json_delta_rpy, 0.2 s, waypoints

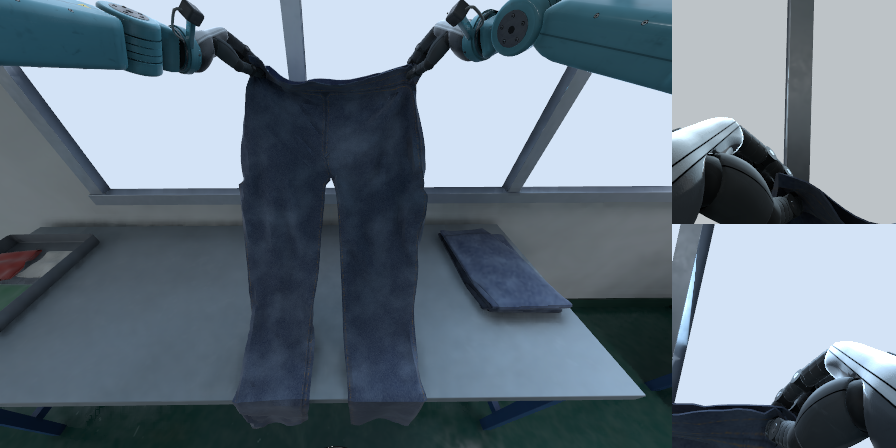R 709 -166 639, 49 51 -71, 86 -13 49, 0, tips 15 43 122, 21 57 125, 4 55 124. L 709 169 641, 46 -69 -56, -87 -22 -44, 0, tips 15 -42 122, 20 -55 125, 4 -55 125. Base. Head 0 40. Camera 116 0 699, 77 0 -64, 0 -100 0

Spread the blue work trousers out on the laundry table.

{"right": {"position": {"x": 22.9, "y": -0.7, "z": -13.6}, "rotation": {"roll": -1.4, "pitch": -4.3, "yaw": -1.9}, "thumb": {"thumb_x": 3.2, "thumb_y": 20.9, "thumb_z": -9.9}, "index": {"index_x": -0.9, "index_y": -17.1, "index_z": -7.5}, "middle": {"middle_x": 1.2, "middle_y": -6.3, "middle_z": -3.1}}, "left": {"position": {"x": 23.2, "y": 0.2, "z": -13.5}, "rotation": {"roll": 2.9, "pitch": -4.4, "yaw": 3.0}, "thumb": {"thumb_x": 3.2, "thumb_y": -22.9, "thumb_z": -11.0}, "index": {"index_x": -0.2, "index_y": 17.3, "index_z": -7.9}, "middle": {"middle_x": 1.0, "middle_y": 7.3, "middle_z": -3.5}}, "base": {"forward": -0.1, "left": 0.0, "turn_left": 0.0}}
